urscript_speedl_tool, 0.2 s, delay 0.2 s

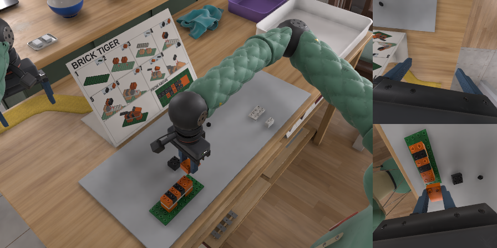R -5 726 514, 0 100 1, -68 0 73, 31. L -402 564 569, 0 100 0, -76 0 -64, 110. Camera 829, -1 74 67, 100 2 0

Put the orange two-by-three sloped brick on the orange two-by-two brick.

speedl(in_tool([0.015, -0.007, 0.038, 0.00, 0.01, -0.05]), a=5) # right
rq_move(214) # right
speedl(in_tool([-0.001, -0.002, 0.000, 0.00, 0.00, 0.00]), a=5) # left
rq_move(0) # left
